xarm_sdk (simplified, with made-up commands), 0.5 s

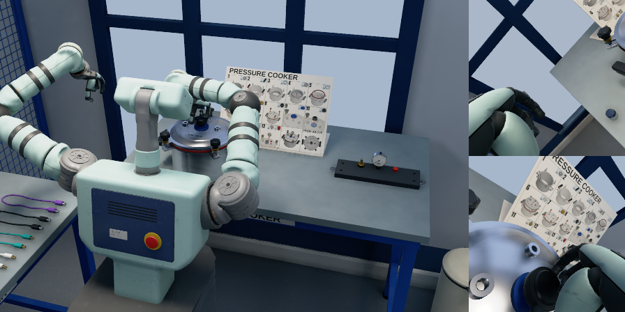R 574 44 1043, -2 0 -100, 83 -56 -2, 25, tips 13 13 91, 13 66 91, 6 37 54. L 474 381 1141, -1 0 -100, -100 0 1, 37, tips 13 -5 95, 13 -73 96, 6 -36 62. Base. Camera -988 -570 1924, 81 26 -52, 30 -96 -1
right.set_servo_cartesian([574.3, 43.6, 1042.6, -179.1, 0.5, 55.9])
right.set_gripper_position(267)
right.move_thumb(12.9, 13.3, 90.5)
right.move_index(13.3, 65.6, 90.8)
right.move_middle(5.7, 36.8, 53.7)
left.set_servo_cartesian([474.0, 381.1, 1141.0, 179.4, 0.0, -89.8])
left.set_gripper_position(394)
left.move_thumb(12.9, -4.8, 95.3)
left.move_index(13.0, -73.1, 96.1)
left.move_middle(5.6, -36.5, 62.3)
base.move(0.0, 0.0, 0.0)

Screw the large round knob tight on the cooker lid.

right.set_servo_cartesian([574.8, 43.2, 1044.1, -180.1, 0.2, 33.7])
right.set_gripper_position(317)
right.move_thumb(12.1, 9.5, 91.3)
right.move_index(13.5, 68.6, 91.0)
right.move_middle(5.6, 36.3, 54.3)
left.set_servo_cartesian([474.4, 380.2, 1141.1, 179.4, 0.0, -89.8])
left.set_gripper_position(393)
left.move_thumb(13.1, -4.2, 95.7)
left.move_index(13.0, -73.1, 96.0)
left.move_middle(5.7, -36.5, 61.7)
